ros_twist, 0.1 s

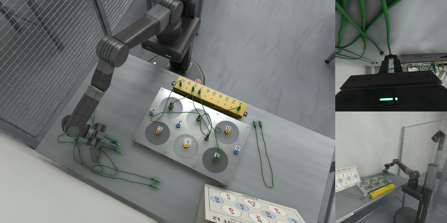R 749 45 34, -15 76 -64, -98 -19 1, 12. Base. Camera 909 418 1195, -34 -17 -93, -44 90 0

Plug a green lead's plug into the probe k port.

twist: {linear: {x: 0.003, y: -0.022, z: 0.068}, angular: {x: 0.00, y: 0.00, z: 0.00}}
gripper: {position: 0.000}
cmd_vel: {linear: {x: 0.000, y: 0.000}, angular: {z: 0.00}}
